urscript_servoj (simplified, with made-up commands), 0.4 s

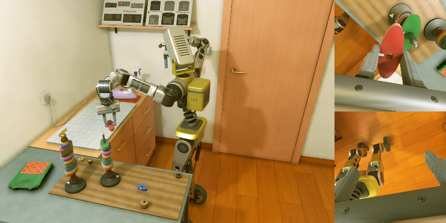R joints 1 118 36 120 -47 103 -136, 272 -297 1256, 0 0 -100, 0 -100 0, 110. L joints 113 12 72 94 66 100 21, 221 572 1206, 0 0 -100, 73 68 0, 35. Torso joints 482. Base. Camera -535 1504 1894, 37 -80 -47, -91 -41 -2
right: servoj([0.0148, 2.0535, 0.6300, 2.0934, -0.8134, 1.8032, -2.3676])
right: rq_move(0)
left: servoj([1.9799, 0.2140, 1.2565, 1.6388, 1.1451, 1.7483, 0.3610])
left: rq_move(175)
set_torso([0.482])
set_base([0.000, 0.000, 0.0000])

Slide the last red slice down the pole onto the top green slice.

left: servoj([1.9820, 0.2629, 1.2742, 1.5443, 1.1701, 1.7481, 0.4089])
left: rq_move(177)
set_base([0.000, 0.000, -0.0001])
